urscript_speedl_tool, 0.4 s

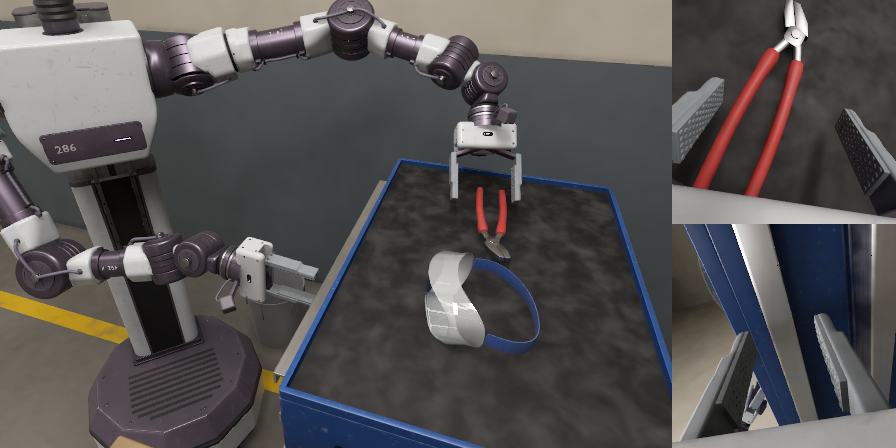R -41 521 575, 94 8 -33, -8 100 3, 52. L 281 429 733, -6 71 -70, -100 0 8, 104. Camera 584, 0 56 83, 100 1 0

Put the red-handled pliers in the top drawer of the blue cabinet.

speedl(in_tool([0.001, -0.006, 0.070, 0.00, 0.00, 0.00]), a=5) # right
rq_move(127) # right
speedl(in_tool([-0.016, -0.004, 0.074, -0.02, 0.01, 0.02]), a=5) # left
rq_move(0) # left
